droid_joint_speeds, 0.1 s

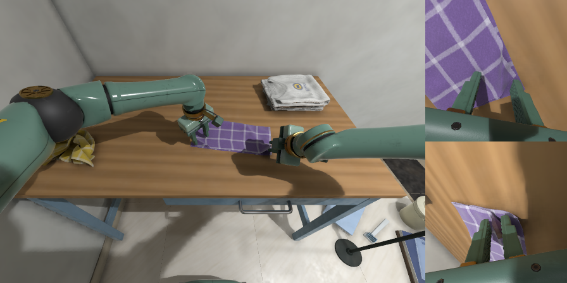R joints 100 51 -118 117 49 -57 24, 545 -208 820, 59 15 -79, -81 15 -57, 16. L joints 94 12 -100 67 111 -84 123, 592 43 814, 7 -7 -100, -66 74 -10, 42. Torso joints 255. Base. Head 0 50. Camera 179 0 1285, 64 0 -77, 0 -100 0

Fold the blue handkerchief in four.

[0.00, 0.00, 0.00, 0.00, 0.00, 0.00, 0.00, 0.86, 0.01, 0.04, 0.00, 0.06, 0.00, -0.01, 0.02, 0.60, 0.000, 0.000, 0.000, 0.00, 0.00, 0.00]
